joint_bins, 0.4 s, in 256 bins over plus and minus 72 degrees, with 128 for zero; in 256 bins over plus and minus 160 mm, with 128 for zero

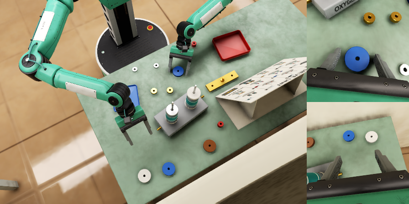R joints 84 47 -81 88 -124 63 -132, 793 -309 164, 67 -1 -75, -2 -100 0, 78. L joints 74 39 -97 118 -140 49 -130, 559 31 16, 47 -47 -74, -71 -71 0, 78. Torso joints 506. Base. Camera 1042 -342 1155, -33 15 -93, 51 86 -5

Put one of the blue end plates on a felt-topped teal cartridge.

125 119 127 100 129 117 119 181 128 128 128 128 128 128 128 182 128 128 128 128
